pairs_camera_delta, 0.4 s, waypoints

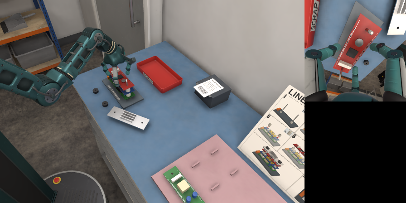R -159 -117 1042, 1 67 74, -83 42 -36, 85, tips 0 -50 152, 44 25 152, -44 26 152. Base. Camera 790, -1 -67 -74

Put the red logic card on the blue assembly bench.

position x=+0 y=+0 z=+0 grip=-27 thumb thumb_x=+0 thumb_y=+11 thumb_z=+0 index index_x=-11 index_y=-7 index_z=+0 middle middle_x=+11 middle_y=-7 middle_z=+0 | base forward=+0 left=+0 turn_left=+0.0
